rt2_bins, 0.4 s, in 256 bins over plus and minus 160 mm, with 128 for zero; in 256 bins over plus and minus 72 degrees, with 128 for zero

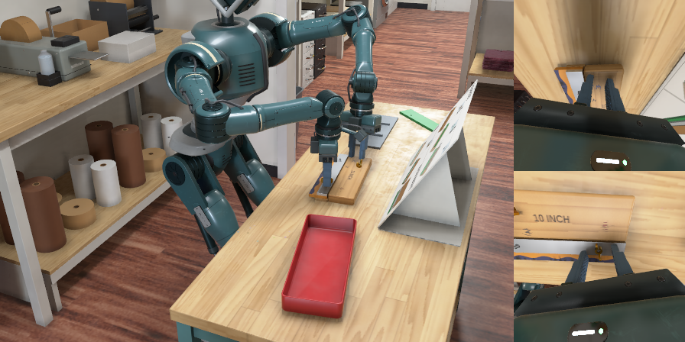R 467 -220 47, 0 0 -100, 42 -91 0, 42. L 480 -32 39, 3 -21 -98, 99 -10 5, 22. Base. Camera 991 -1451 760, -46 76 -46, 86 50 -3

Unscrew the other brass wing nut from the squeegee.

0 128 128 128 128 128 128 249 128 128 128 128 128 128 203 128 128 128
